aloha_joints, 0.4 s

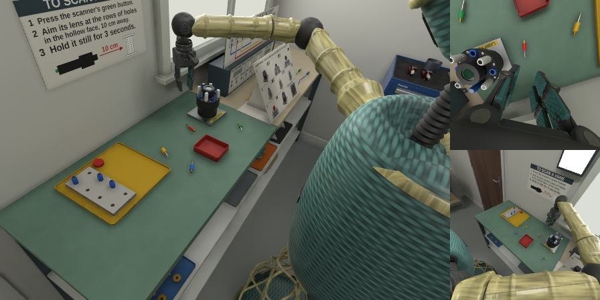R joints 106 52 78 94 100 90 -99, 791 -317 206, -1 -1 -100, 63 78 -1, 30. Torso joints 618. Camera 214 503 743, 30 -69 -66, -87 -48 10
[1.849, 0.901, 1.358, 1.647, 1.741, 1.574, -1.736, 0.27, 0.618]

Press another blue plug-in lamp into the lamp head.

[1.842, 0.776, 1.353, 1.682, 1.761, 1.529, -1.465, 0.27, 0.618]
